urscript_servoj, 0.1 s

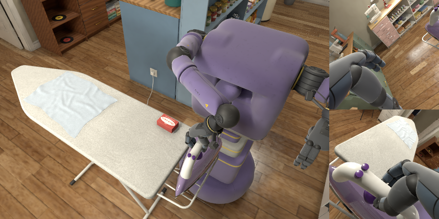R joints 120 -8 -105 61 105 -108 154, 535 9 1021, 0 19 -98, 0 -98 -19, 15, tips 16 19 105, 26 49 108, 7 49 108. L joints 118 73 -72 130 87 -94 56, 429 305 1118, -1 -1 -100, -100 0 1, 83, tips 17 11 104, 26 -92 107, 7 -92 107. Torso joints 274. Camera 976 160 1713, -56 -37 -74, -55 83 0
servoj([2.0942, -0.1457, -1.8336, 1.0625, 1.8410, -1.8922, 2.6867]) # right
rq_move(209) # right
set_thumb([0.016, 0.019, 0.105]) # right
set_index([0.026, 0.049, 0.108]) # right
set_middle([0.007, 0.049, 0.108]) # right
servoj([2.0662, 1.2664, -1.2647, 2.2648, 1.5121, -1.6361, 0.9847]) # left
rq_move(0) # left
set_thumb([0.017, 0.011, 0.104]) # left
set_index([0.026, -0.092, 0.107]) # left
set_middle([0.007, -0.092, 0.107]) # left
set_torso([0.274])

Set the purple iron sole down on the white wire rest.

servoj([2.0944, -0.1448, -1.8235, 1.0630, 1.8365, -1.8966, 2.6902]) # right
rq_move(254) # right
set_thumb([0.021, 0.048, 0.095]) # right
set_index([0.026, 0.025, 0.093]) # right
set_middle([0.007, 0.034, 0.100]) # right
servoj([2.0670, 1.2665, -1.2640, 2.2660, 1.5132, -1.6369, 0.9855]) # left
